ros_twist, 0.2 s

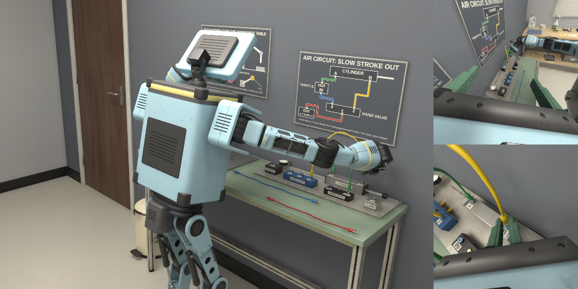R 621 -504 123, 54 53 -65, 73 -69 4, 12. L 390 159 498, 34 -88 -32, -93 -26 -26, 110. Base. Camera -1138 -1263 812, 68 66 -31, 70 -71 2

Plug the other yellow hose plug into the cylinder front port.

right_twist: {linear: {x: 0.025, y: 0.015, z: -0.027}, angular: {x: 0.28, y: -0.11, z: 0.01}}
right_gripper: {position: 0.000}
left_twist: {linear: {x: 0.000, y: 0.000, z: 0.000}, angular: {x: 0.00, y: 0.00, z: 0.00}}
left_gripper: {position: 0.110}
cmd_vel: {linear: {x: 0.000, y: 0.000}, angular: {z: 0.00}}
